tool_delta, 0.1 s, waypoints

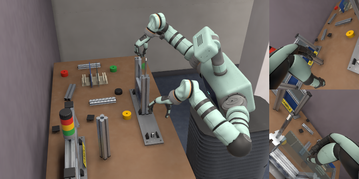R 39 803 1450, 7 100 5, -96 8 -27, 0, tips 12 32 105, 18 44 104, 4 43 103. L 111 881 1057, -13 99 3, 95 13 -28, 59, tips 6 -4 104, 18 -75 105, 3 -76 105. Base. Camera 1142, 0 58 81, 100 0 0

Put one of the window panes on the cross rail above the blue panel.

R500500504500499500500t500512496i500494498m500495497 L500499501500501499501t500501500i500499500m500501500 B500500500
